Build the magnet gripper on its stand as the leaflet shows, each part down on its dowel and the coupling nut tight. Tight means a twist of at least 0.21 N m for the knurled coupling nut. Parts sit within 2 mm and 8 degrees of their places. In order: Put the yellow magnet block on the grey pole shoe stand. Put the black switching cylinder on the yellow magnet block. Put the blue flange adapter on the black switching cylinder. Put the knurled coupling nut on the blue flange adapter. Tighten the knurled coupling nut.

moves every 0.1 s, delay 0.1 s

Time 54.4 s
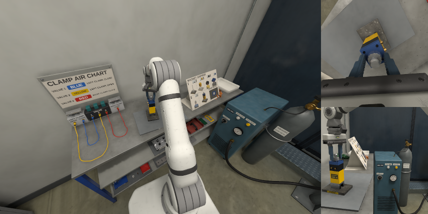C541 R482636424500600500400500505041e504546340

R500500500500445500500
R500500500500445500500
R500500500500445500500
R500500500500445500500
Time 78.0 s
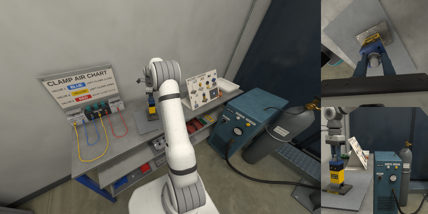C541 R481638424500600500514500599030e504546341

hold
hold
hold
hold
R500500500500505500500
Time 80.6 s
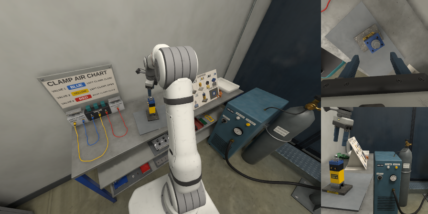C541 R483615418494597525522477595070e510531320

R502488489513500503500
R503489489509500502500
R503493492505500502500
R502497496502500501500
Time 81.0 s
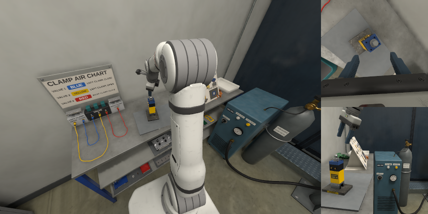C541 R484610414490590542523461589070e513525306

hold
hold
hold
hold
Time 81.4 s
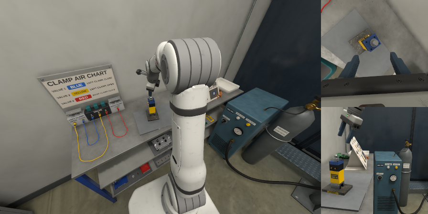C541 R484610413489590542523461589070e514524304

hold
hold
hold
hold
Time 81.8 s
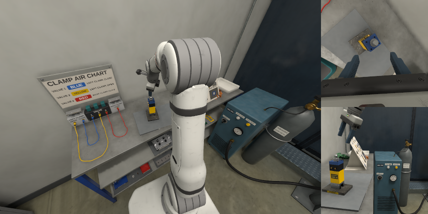C541 R484610413489590542523461589070e514524304

hold
hold
hold
hold
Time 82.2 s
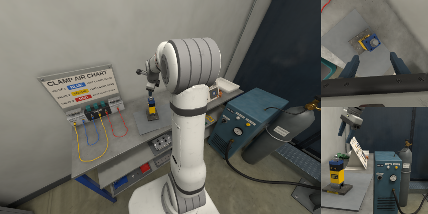C541 R484610413489590542523461589070e514524304

done
